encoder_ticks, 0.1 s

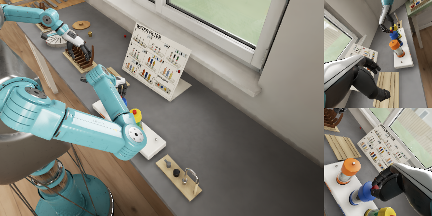R joints 46 32 -64 126 23 -90 58, 409 -80 192, -1 0 -100, 97 26 -1, 8, tips 15 34 124, 24 54 126, 6 60 125. L joints 73 73 -81 117 87 -47 -14, 422 252 234, 0 0 -100, -58 82 0, 62, tips 15 -8 125, 24 -85 126, 6 -85 126. Torso joints 384. Base. Camera 2 -773 948, 48 49 -73, 71 -70 0
2577,2416,1322,3484,2310,1019,2706,8,15,34,124,24,54,126,6,60,125,2880,2875,1131,3383,3043,1513,1894,62,15,-8,125,24,-85,126,6,-85,126,384,0,0,2048

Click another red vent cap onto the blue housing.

2574,2416,1320,3483,2306,1022,2707,0,15,45,120,23,50,123,6,52,122,2880,2875,1131,3383,3043,1513,1894,62,15,-8,125,24,-86,126,6,-86,126,384,0,0,2048
